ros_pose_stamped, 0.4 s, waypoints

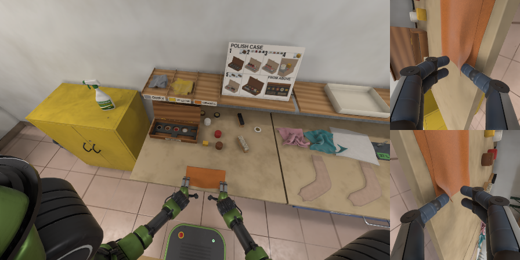R 416 -114 835, 85 0 -53, 53 0 85, 19, tips 0 -18 145, 12 17 147, -12 18 146. L 413 108 833, 85 0 -53, -53 0 -85, 19, tips 0 19 145, 12 -17 146, -12 -18 146. Base. Camera 105 11 1811, 59 9 -80, 14 -99 0
right_pose: {position: {x: 0.4155, y: -0.1140, z: 0.8347}, orientation: {x: 0.620, y: 0.619, z: 0.343, w: 0.340}}
right_gripper: {position: 0.0188}
right_thumb: {thumb_x: 0.0000, thumb_y: -0.0185, thumb_z: 0.1452}
right_index: {index_x: 0.0115, index_y: 0.0174, index_z: 0.1466}
right_middle: {middle_x: -0.0115, middle_y: 0.0175, middle_z: 0.1463}
left_pose: {position: {x: 0.4131, y: 0.1083, z: 0.8334}, orientation: {x: -0.619, y: 0.618, z: -0.342, w: 0.344}}
left_gripper: {position: 0.0191}
left_thumb: {thumb_x: 0.0000, thumb_y: 0.0186, thumb_z: 0.1454}
left_index: {index_x: 0.0115, index_y: -0.0174, index_z: 0.1461}
left_middle: {middle_x: -0.0115, middle_y: -0.0177, middle_z: 0.1462}
base: {forward: 0.0000, left: 0.0000, turn_left: 0.000}

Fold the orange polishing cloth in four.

right_pose: {position: {x: 0.3651, y: -0.1200, z: 0.8623}, orientation: {x: 0.624, y: 0.624, z: 0.333, w: 0.333}}
right_gripper: {position: 0.0186}
right_thumb: {thumb_x: 0.0000, thumb_y: -0.0183, thumb_z: 0.1452}
right_index: {index_x: 0.0115, index_y: 0.0171, index_z: 0.1465}
right_middle: {middle_x: -0.0115, middle_y: 0.0177, middle_z: 0.1463}
left_pose: {position: {x: 0.3663, y: 0.1094, z: 0.8602}, orientation: {x: -0.635, y: 0.634, z: -0.311, w: 0.314}}
left_gripper: {position: 0.0196}
left_thumb: {thumb_x: 0.0000, thumb_y: 0.0192, thumb_z: 0.1451}
left_index: {index_x: 0.0115, index_y: -0.0176, index_z: 0.1461}
left_middle: {middle_x: -0.0115, middle_y: -0.0179, middle_z: 0.1463}
base: {forward: -0.0001, left: 0.0000, turn_left: 0.000}
